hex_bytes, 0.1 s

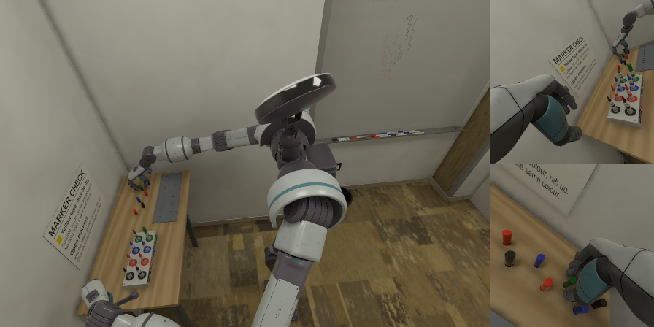R -717 1219 1101, 0 100 0, -98 0 -18, 26, tips 22 34 153, 33 80 155, 9 82 154. L -574 1007 363, -25 95 17, 73 30 -62, 40, tips 21 -28 153, 34 -88 154, 9 -88 154. Base. Camera 2056, -3 69 72, 100 5 0

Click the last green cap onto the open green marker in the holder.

7FD7FF80C800800800D8880080E8008007E58008007EA800800800800800800800AA1800800800800800800800800800800800800
